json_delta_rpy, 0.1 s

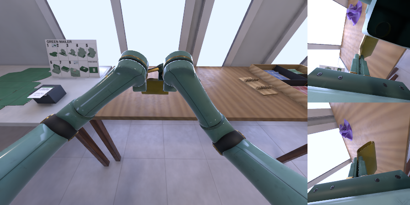R 649 -59 204, 80 3 -60, -60 4 -80, 3. L 647 51 206, 80 -3 -60, -60 -4 -80, 3. Base. Head 0 42. Camera 219 0 449, 74 0 -67, 0 -100 0

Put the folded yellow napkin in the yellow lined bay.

{"right": {"position": {"x": 4.1, "y": 1.2, "z": 4.1}, "rotation": {"roll": -0.1, "pitch": 0.7, "yaw": 0.0}, "grip": 0.00}, "left": {"position": {"x": 4.8, "y": 0.5, "z": 4.0}, "rotation": {"roll": 0.0, "pitch": 0.7, "yaw": 0.0}, "grip": 0.00}}
